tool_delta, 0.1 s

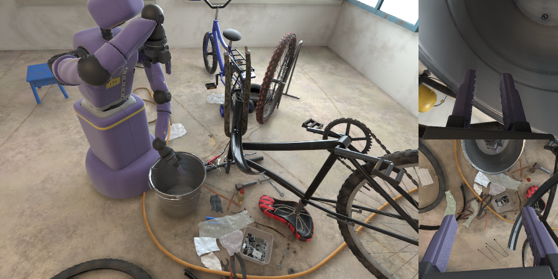R -153 378 721, 0 100 0, 62 0 79, 68. L -108 898 731, 54 82 -20, -39 46 80, 26. Camera 1158, 2 68 73, 100 -3 0

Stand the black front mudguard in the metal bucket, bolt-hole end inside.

R500500500500500500500 L500500500
